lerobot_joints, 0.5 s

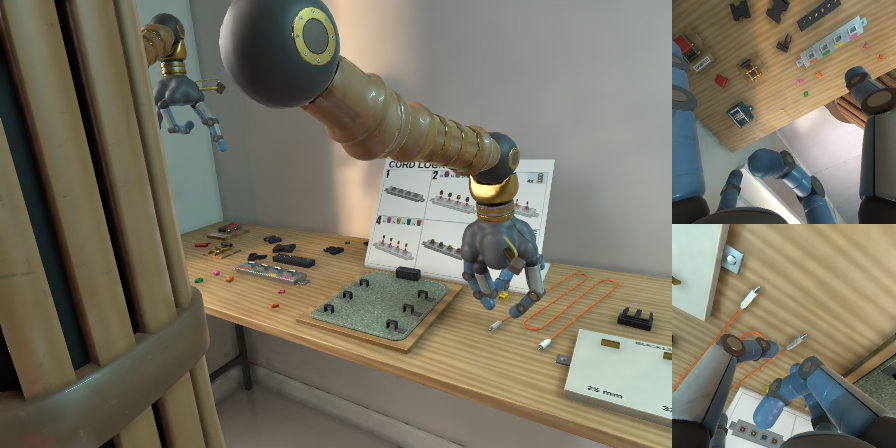R joints 18 -9 10 83 1 -64 -88, 433 -440 41, 15 -8 -99, 50 87 0, 29, tips 0 -23 178, -26 0 114, 0 25 179, -140 0 161. L joints 8 9 4 106 -1 -115 78, 578 341 344, 0 0 -100, 0 -100 0, 195, tips 0 110 179, 144 0 159, 0 -110 179, 26 0 114. Torso joints 725. Base. Camera -325 -431 419, 89 36 -27, 36 -93 -8
{"right_j1.pos": 17.6, "right_j2.pos": -9.4, "right_j3.pos": 9.5, "right_j4.pos": 83.1, "right_j5.pos": 1.2, "right_j6.pos": -63.9, "right_j7.pos": -87.6, "right_grip.pos": 15, "right_thumb_x.pos": 0.0, "right_thumb_y.pos": -23.1, "right_thumb_z.pos": 177.7, "right_index_x.pos": -25.6, "right_index_y.pos": -0.1, "right_index_z.pos": 113.6, "right_middle_x.pos": 0.0, "right_middle_y.pos": 25.1, "right_middle_z.pos": 178.9, "right_ring_x.pos": -139.8, "right_ring_y.pos": -0.1, "right_ring_z.pos": 160.8, "left_j1.pos": 8.1, "left_j2.pos": 9.4, "left_j3.pos": 3.8, "left_j4.pos": 106.0, "left_j5.pos": -0.6, "left_j6.pos": -115.4, "left_j7.pos": 77.9, "left_grip.pos": 100, "left_thumb_x.pos": 0.0, "left_thumb_y.pos": 110.0, "left_thumb_z.pos": 178.8, "left_index_x.pos": 144.4, "left_index_y.pos": 0.0, "left_index_z.pos": 159.1, "left_middle_x.pos": 0.0, "left_middle_y.pos": -109.9, "left_middle_z.pos": 178.8, "left_ring_x.pos": 26.0, "left_ring_y.pos": 0.0, "left_ring_z.pos": 113.9, "t1.pos": 724.9, "forward.pos": 0.0, "left.pos": 0.0, "turn_left.pos": 0.0}

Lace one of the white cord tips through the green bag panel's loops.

{"right_j1.pos": 17.4, "right_j2.pos": -8.7, "right_j3.pos": 9.4, "right_j4.pos": 79.7, "right_j5.pos": 0.8, "right_j6.pos": -60.8, "right_j7.pos": -86.8, "right_grip.pos": 15, "right_thumb_x.pos": 0.0, "right_thumb_y.pos": -23.4, "right_thumb_z.pos": 178.1, "right_index_x.pos": -25.8, "right_index_y.pos": -0.1, "right_index_z.pos": 114.4, "right_middle_x.pos": 0.0, "right_middle_y.pos": 25.0, "right_middle_z.pos": 178.9, "right_ring_x.pos": -139.3, "right_ring_y.pos": -0.1, "right_ring_z.pos": 160.9, "left_j1.pos": 8.1, "left_j2.pos": 9.4, "left_j3.pos": 3.8, "left_j4.pos": 106.0, "left_j5.pos": -0.6, "left_j6.pos": -115.4, "left_j7.pos": 77.9, "left_grip.pos": 100, "left_thumb_x.pos": 0.0, "left_thumb_y.pos": 109.8, "left_thumb_z.pos": 178.8, "left_index_x.pos": 146.4, "left_index_y.pos": 0.0, "left_index_z.pos": 157.6, "left_middle_x.pos": 0.0, "left_middle_y.pos": -109.9, "left_middle_z.pos": 178.8, "left_ring_x.pos": 26.1, "left_ring_y.pos": 0.0, "left_ring_z.pos": 113.6, "t1.pos": 725.0, "forward.pos": 0.0, "left.pos": 0.1, "turn_left.pos": 0.0}
